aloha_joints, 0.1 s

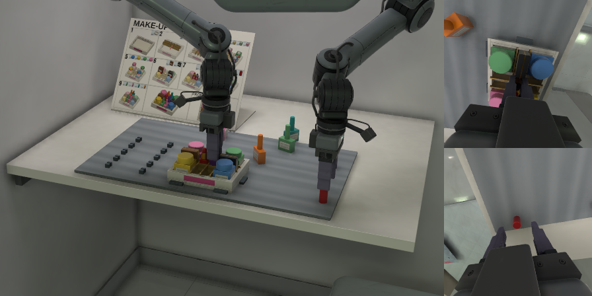R joints 48 29 -132 123 -49 -63 111, 59 -155 69, 0 0 -100, 89 -46 0, 56. L joints 65 17 -126 111 -56 -37 62, 215 88 73, 0 0 -100, -89 46 0, 13. Torso joints 584. Base. Camera -1319 312 767, 90 -14 -40, -14 -99 3
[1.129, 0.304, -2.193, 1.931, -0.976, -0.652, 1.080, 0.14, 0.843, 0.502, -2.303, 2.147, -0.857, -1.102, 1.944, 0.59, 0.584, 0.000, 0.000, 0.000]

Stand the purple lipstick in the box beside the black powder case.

[1.120, 0.303, -2.197, 1.916, -0.963, -0.654, 1.065, 0.09, 0.843, 0.502, -2.303, 2.147, -0.857, -1.102, 1.943, 0.59, 0.584, 0.000, 0.000, 0.000]
